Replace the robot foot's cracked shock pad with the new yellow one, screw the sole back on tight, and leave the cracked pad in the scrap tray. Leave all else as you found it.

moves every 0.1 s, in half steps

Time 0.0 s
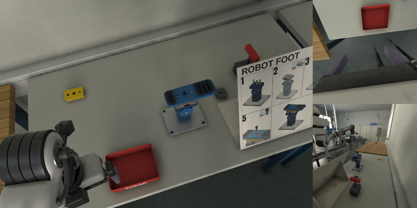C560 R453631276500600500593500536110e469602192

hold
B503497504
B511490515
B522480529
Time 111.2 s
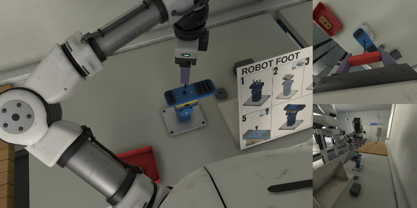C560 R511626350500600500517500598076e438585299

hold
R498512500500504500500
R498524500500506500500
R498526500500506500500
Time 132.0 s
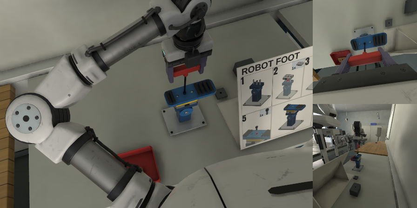C560 R510633349501600500598499518076e435598304

R500504500500614500500e500508504
R500504500500612500500e500500500
R500504500500612500500e500502500
R500504500500614500500e500500500
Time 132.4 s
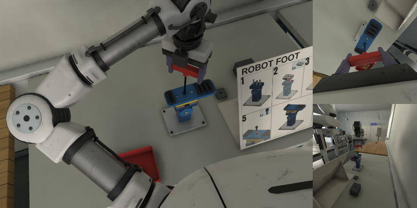C560 R510633349500600500580499440076e435598304

R500504500500614500500e500498498
R500504500500614500500e500500500
R500504500502612500500e500498498
R500504500502612500500e498502500
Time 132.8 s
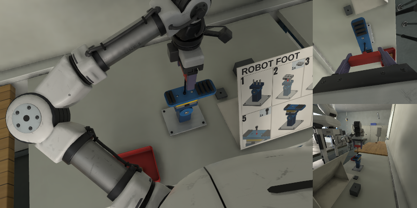C560 R510633349500600500511500401076e435598304

R500504500500614500500e498500498
R500504500500614500500e500498498
R500504500500614500500e498504500
R500506502500614500500e498498498
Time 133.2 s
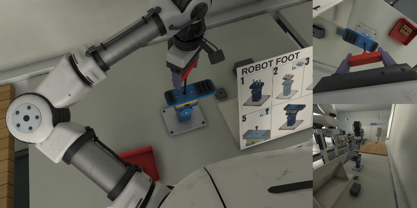C560 R509633350499600500442500419076e435598304

R500506502500614500500e498502500
R500506502500612500500e498500498
R500506502500612500500e496500496
R500506502500614498500e498506500
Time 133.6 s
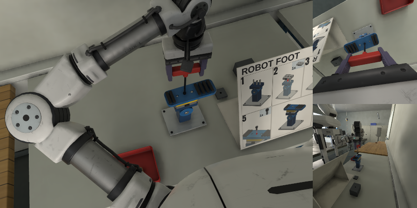C560 R510633350500600500400500498076e435597304

R500506502500614498500e498508502
R500506502500614500500e499512506
R502504502500606500500e499524512
R500494500500568498500
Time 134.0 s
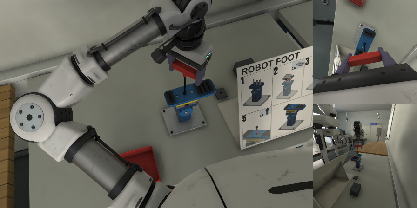C560 R510633350500600500427500568076e435600306

R500484500500518498500
R500482500502458500500
R500490500502414500500e502454476
R500496500500394500500
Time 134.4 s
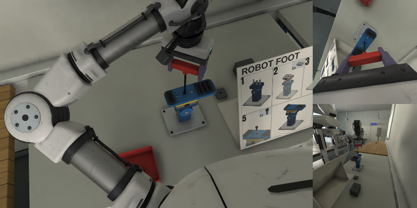C560 R510630350500600501407500537076e436596304

R500496500500390500500
R500496498500388500500
R500496500500388500500e501478486
R500496500500390498500e501488492
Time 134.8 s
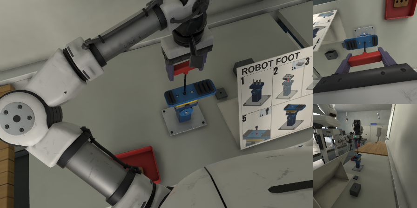C560 R510630350500600501410500457076e436588300

R500498500500390498500e502496498
R500498500500388500500e500506504
R500496500500388500500e502500502
R500496500500390500500e502494498
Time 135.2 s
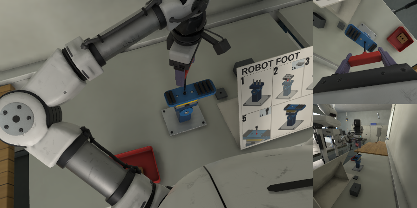C560 R509629350500600500460500408076e436588299

R500496500498390500500e500502502
R500498500498388500500e502500502
R500498500500388500500e502496500
R500496498500388500500e500502502
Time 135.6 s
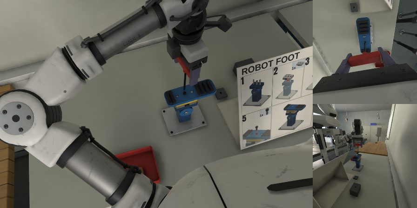C560 R509628349500600500548500413076e437587299

R502496498500388500500e502498500
R500498500500388500500e502496498
R500498500500390500500e500506504
R500496500500390500500e502500502
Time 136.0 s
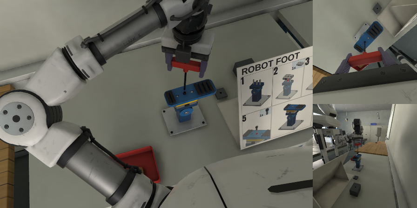C560 R510628349500600500594500466076e437587299

R500496502498388500500e502494498
R500496502500388500500e500502502
R502496500500388500500e500498500
R502498500500390500500e500496498
